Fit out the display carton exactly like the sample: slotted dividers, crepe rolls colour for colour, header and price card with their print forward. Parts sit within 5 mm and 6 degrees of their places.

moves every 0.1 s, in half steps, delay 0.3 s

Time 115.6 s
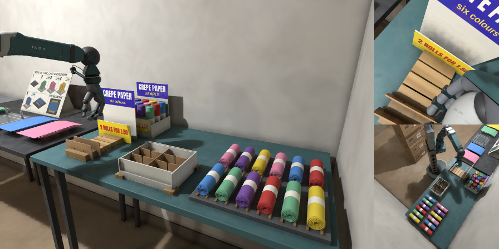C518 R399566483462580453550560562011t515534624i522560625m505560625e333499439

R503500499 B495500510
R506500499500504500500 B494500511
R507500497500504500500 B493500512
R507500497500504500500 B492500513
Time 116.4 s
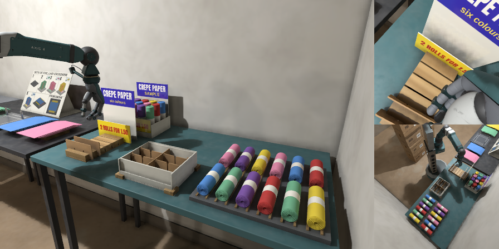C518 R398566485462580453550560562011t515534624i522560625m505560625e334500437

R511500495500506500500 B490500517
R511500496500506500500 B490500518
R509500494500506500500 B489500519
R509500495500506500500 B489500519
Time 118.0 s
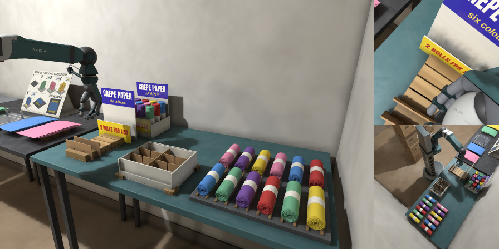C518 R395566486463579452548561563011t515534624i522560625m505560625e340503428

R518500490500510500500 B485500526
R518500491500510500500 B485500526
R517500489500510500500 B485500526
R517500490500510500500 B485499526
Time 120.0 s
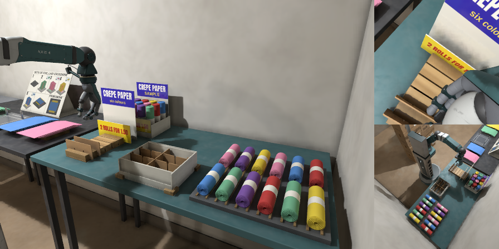C518 R394566485463579451548561563011t515534624i522560625m505560625e354506415

R518500490502508499500 B488500522
R516500491500508500500 B488500522
R516500491500508500500 B488500522
R516500491500508500500 B488500521
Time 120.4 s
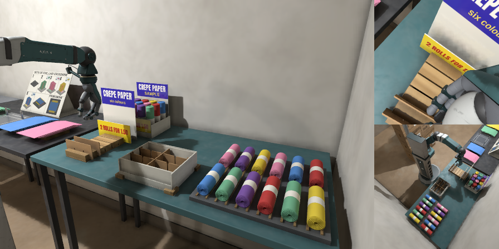C518 R395566485463580452549561563011t515534624i522560625m505560625e357506413

R516500490500508500500 B489500520
R517500492500508500500 B489500519
R517500492500508500500 B489500519
R515500493500508500500 B490500518
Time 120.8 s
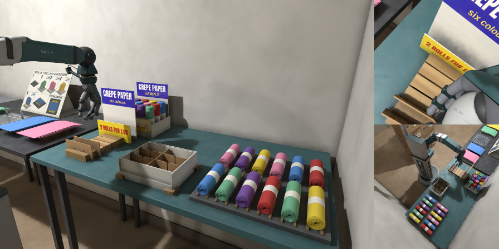C518 R395566484463580452548560563011t515534624i522560625m505560625e359505411

R515500491500508500500 B490500517
R513500492500508500500 B491500516
R515500491500506500500 B491500516
R513500494500506500500 B492500515
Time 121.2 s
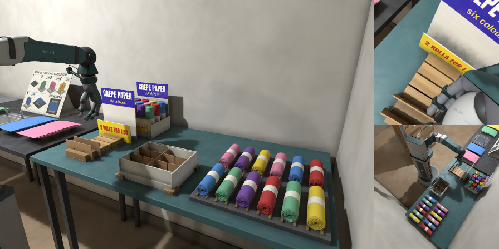C518 R395566484463580452549560563011t515534624i522560625m505560625e362505410

R513500494500506500500 B492500514
R513500494500506500500 B493500513
R513500494500506500500 B493500512
R511500495500506500500 B494500511
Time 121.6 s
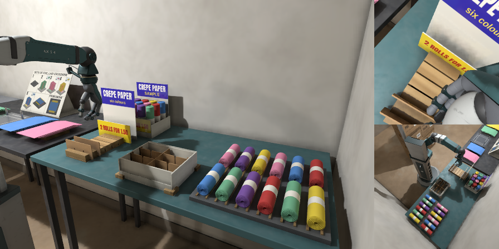C518 R396566484463580452549560563011t515534624i522560625m505560625e364505409

R511500493 B494500510
R509500493500504500500 B495500509
R510498495500504500500 B495500508
R510498497500504500500 B496500507
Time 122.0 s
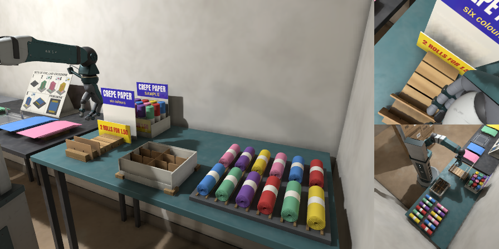C518 R397566484463580453550560562011t515534624i522560625m505560625e366505408

R508500497 B496500507
R508500495500502500500 B497500506
R506500496500504500500 B498500504
R508500497 B499500503
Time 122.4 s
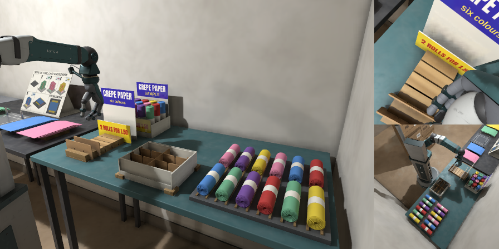C518 R398566483462580453550560562011t515534624i522560625m505560625e368505407

R506500498
R506500498
R502500498500502500500 B499500500
hold
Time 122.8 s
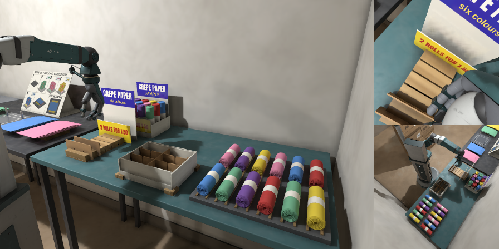C518 R398566483462580453550560562011t515534624i522560625m505560625e369505407

R498500500 B498500499
B498500498
R494500502 B497500498
R490500503 B496500498
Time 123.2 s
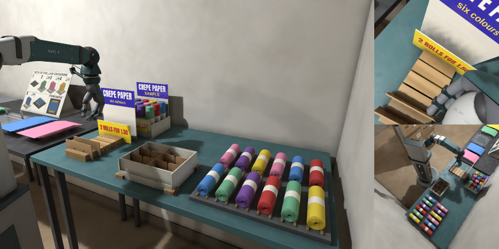C518 R399566483462580453551560561011t515534624i522560625m505560625e369505407

R486500503 B495500497
R486498501 B494500496
R484498503500498500500 B494500496
R482500503 B493500497
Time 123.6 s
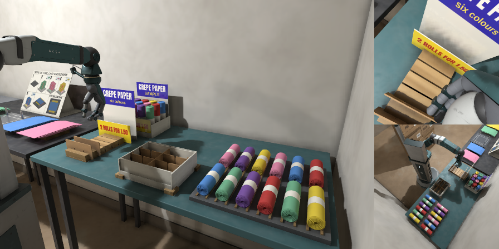C518 R399566483461580453551560561011t515534624i522560625m505560625e370505406

R478500506 B492500496
R476500504 B492500495
R476500504500498500500 B491500495
R472500506 B490500495
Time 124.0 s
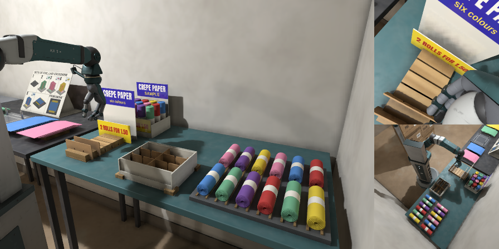C518 R400566483461580453551561561011t515534624i522560625m505560625e371504406

R472500506500498500500 B490500495
R470500505500498500500 B489500494
R466498505 B489500494
R467500507500498500500 B488500493
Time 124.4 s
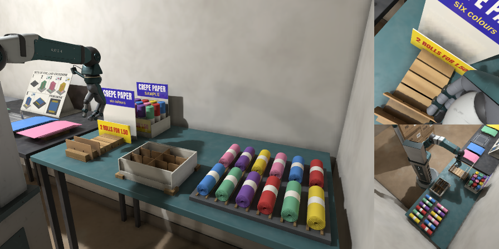C518 R400566483461580454551560561011t515534624i522560625m505560625e374503405

R465500508 B487500493
R461500508500498500500 B486500493
R462500506500498500500 B486500493
R459500509500496500500 B486500492
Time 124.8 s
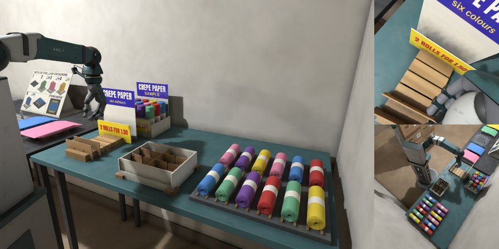C518 R401566482461580454552560561011t515534624i522560625m505560625e376502404

R459500509 B486500492
R457498510500498500500 B485500492
R455498508500496500500 B484500492
R455500509 B484500492
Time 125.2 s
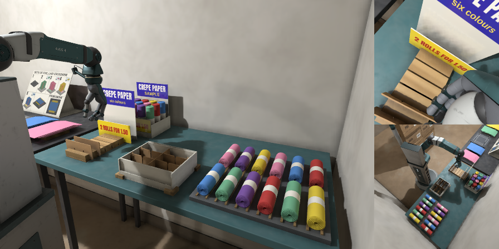C518 R401566482461580454552560561011t515534624i522560625m505560625e380501403

R455500509500498500500 B484500491
R453500509500498500500 B483500491
R453500510500496500500 B483500491
R451500510500496500500 B483500491
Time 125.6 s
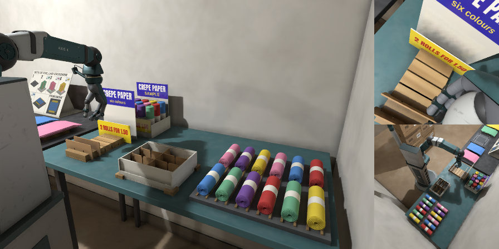C518 R401566482461580454552560561011t515534624i522560625m505560625e384500402

R449500511500496500500 B483500490
R449500511 B482500490
R449500512500498500500 B482500491
R447500510500496500500 B482500491
